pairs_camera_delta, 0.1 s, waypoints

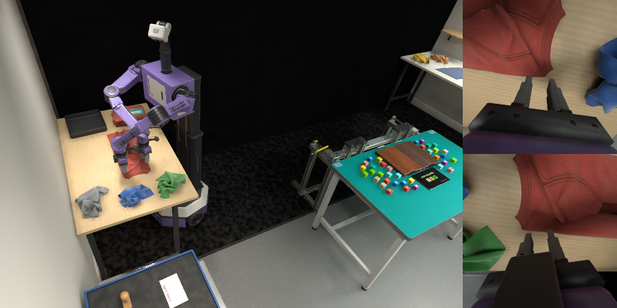R -545 29 1956, -11 71 70, -70 -55 45, 32. L -655 89 1882, -11 71 70, 41 67 -62, 32. Base. Camera 2219, 8 -75 -65

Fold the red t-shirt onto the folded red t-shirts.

R: position x=+15 y=+38 z=-4 rotation rx=+1.1 ry=+1.8 rz=+3.1 | L: position x=-4 y=+13 z=+11 rotation rx=+1.1 ry=+1.2 rz=+2.6 | base forward=+0 left=+0 turn_left=+0.0
